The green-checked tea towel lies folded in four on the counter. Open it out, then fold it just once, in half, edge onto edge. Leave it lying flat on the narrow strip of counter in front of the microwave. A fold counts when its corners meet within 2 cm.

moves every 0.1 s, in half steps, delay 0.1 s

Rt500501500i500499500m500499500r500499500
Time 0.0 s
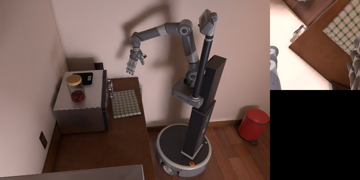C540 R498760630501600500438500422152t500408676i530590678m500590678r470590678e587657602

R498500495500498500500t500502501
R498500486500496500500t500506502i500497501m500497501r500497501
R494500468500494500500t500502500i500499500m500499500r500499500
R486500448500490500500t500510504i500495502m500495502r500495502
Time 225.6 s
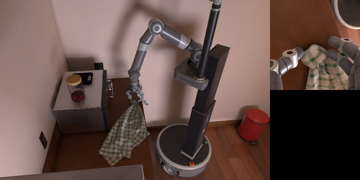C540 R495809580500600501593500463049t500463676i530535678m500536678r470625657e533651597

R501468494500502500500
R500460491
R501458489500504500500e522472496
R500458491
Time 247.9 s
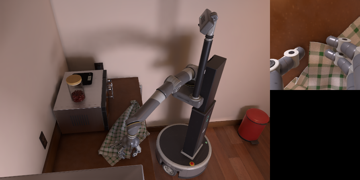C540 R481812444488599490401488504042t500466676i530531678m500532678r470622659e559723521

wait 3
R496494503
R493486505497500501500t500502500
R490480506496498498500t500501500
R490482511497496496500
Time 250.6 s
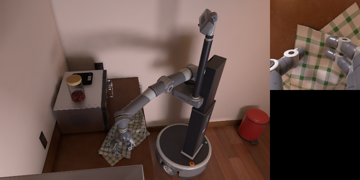C540 R472811453500599484400499493042t500466675i530532678m500532678r470622659e548729529

R500504500
R500504500
R501504503
R501504503
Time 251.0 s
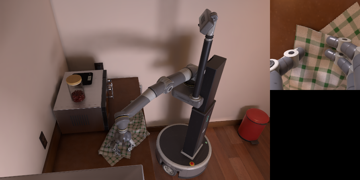C540 R472813452500599484400499493042t500466675i530532678m500532678r470622659e547730528

R502504501
R500508500t500500501
R500500500
hold
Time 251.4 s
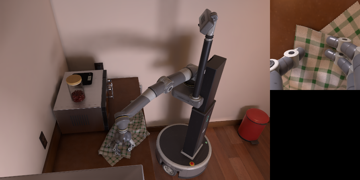C540 R472813452500599484400499493042t500467675i530532678m500532678r470622659e547730529

hold
hold
Rt500499500
hold
Rm500499500
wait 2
R500502500
Rr500502498
R503504499t500505499i500496499m500497499r500501499
Rt500509498i500493499m500493499r500498502
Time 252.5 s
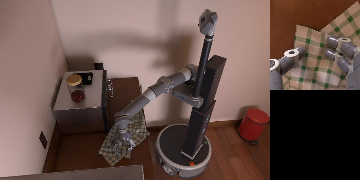C540 R472813453500599484400499493041t500467676i530532678m500531678r470622659e547730529

R504502500t500512497i500491498m500491498r500494505
Rt500510497i500492498m500492498r500492506
R504502500t500509498i500493498m500493498r500491507
Rt500506499i500495499m500494499r500493505
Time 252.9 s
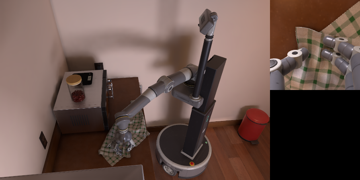C540 R473814453500599484400499493023t500476673i530523676m500523676r470617664e548728528

R504500500t500505500i500496500r500493505
R504502500t500504500i500496500m500496500r500496503
R504502500t500504500i500496500m500496500r500496502
R504502500t500504500i500496500m500496500r500499501
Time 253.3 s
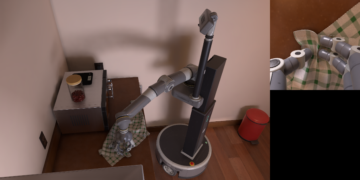C540 R474814453500599484400499493012t500482673i530518676m500518675r470609670e549727528

R504502500t500504500i500496500m500496500
R503502499t500504500i500496500m500496500
R503502499t500504500m500496500
R504502500t500504499i500496499m500496499
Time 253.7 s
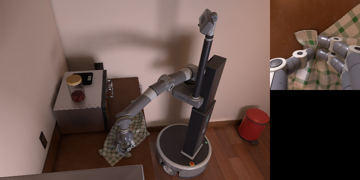C540 R475814453500599484400499493004t500487672i530513676m500514676r470606672e549726528

Rt500504499m500496499
R504504500t500504499i500497499m500495499
R504504500i500498500
R507504499i500498500
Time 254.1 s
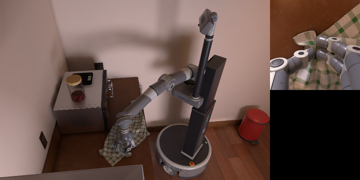C540 R475814453500599484400499493001t500488672i530510675m500513676r470606672e550724528

Rt500504499m500494499
R504504500
Ri500499500
Rt500505499i500498500m500493498
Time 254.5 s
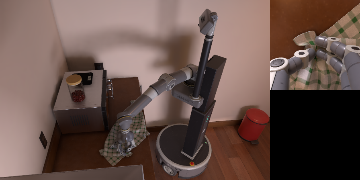C540 R476814453500599484400499493001t500489673i530508675m500513677r470606672e550723528

R502504501
hold
R502504501t500505498m500492498
Ri500499500
Rt500505498
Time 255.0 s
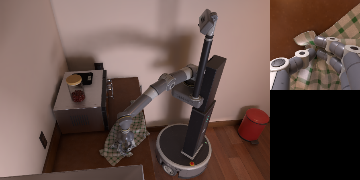C540 R476814453500599484400499493000t500490673i530507675m500514677r470606672e550723528

Rt500506498i500499500
Ri500499500m500491497
hold
R502504501i500499500
R500500500500500500500
R500498500
R497494501501500498500m500490497
R497486501i500499500
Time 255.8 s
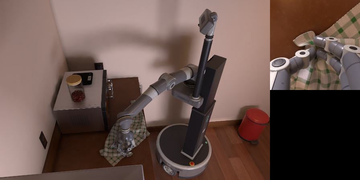C540 R476813452500599484400498493000t500490674i530505675m500513677r470606672e550722528

R496474500498502499500t500506498
R494466499497504501500
R494466499499504502500i500499500
R495472497499502502500t500507497m500490497
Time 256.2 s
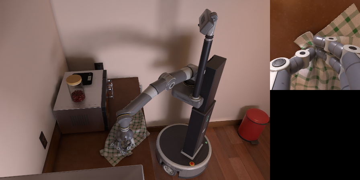C540 R475808452500599483400499494000t500490674i530505675m500513678r470606672e550722529

R497480496499502502500
R498488499i500499500
Rm500489496
Rt500508497
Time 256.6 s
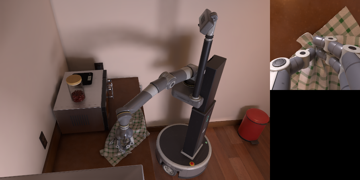C540 R474804452499599483400498496000t500490674i530504675m500513678r470606672e550720529

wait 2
Ri500499500
R501498498
R503498490499502502500
R506500480496504503500m500488496
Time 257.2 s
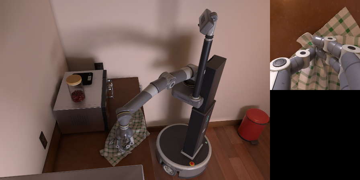C540 R474803451498599483400498496000t500490674i530503675m500513678r470606672e550721529

R511502470494506503500
R515502463493508505500
R516502452489508508500t500509496
R516502447487508507500
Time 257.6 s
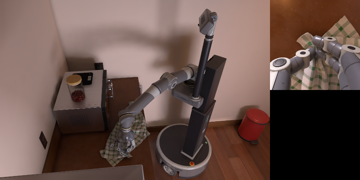C540 R477804444494598479400494501000t500490675i530503675m500513679r470606672e553720527

R515504445487510507500i500499499
R517506446486512509500
R519504447487512507500
R515500449487510507500
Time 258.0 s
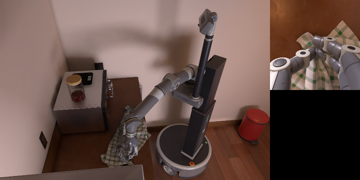C540 R479805433488595471401490509000t500490675i530502674m500513679r470606672e557720524

R512500450486510506500
R513498448484510505500
R516498447483512507500
R517500446481514506500
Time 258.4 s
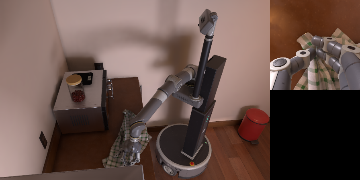C540 R483805420480590462403487519000t500491675i530502674m500513679r470606672e560720520

R517500446481514506500
R511500449482512504500
R509500453483510502500
R506502463487508504500
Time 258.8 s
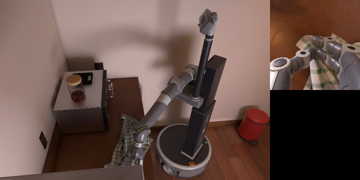C540 R485804409473584453406487530000t500491674i530502674m500513679r470606672e564722517

R506500476489506503500
R505500487
R501498494
R499500497
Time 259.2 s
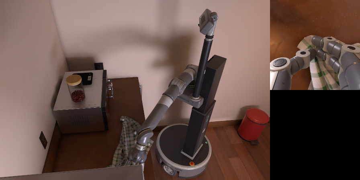C540 R486804404470581449407487535000t500491674i530502674m500513679r470606672e566724515

hold
hold
hold
hold
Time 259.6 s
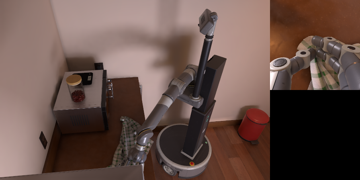C540 R486805404470581449407487535000t500491674i530502674m500513679r470606672e566724515

hold
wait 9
R491490504497502501500
R482478509496506503500
R469466516497506505500
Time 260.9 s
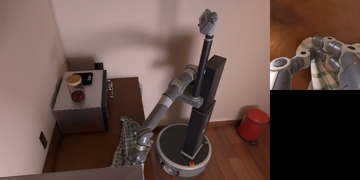C540 R485804404470580449407487535000t500491674i530502674m500513679r470606672e566724516

R458458521496506507500
R445454528495508509500
R439450531495510509500
R441452532495510509500
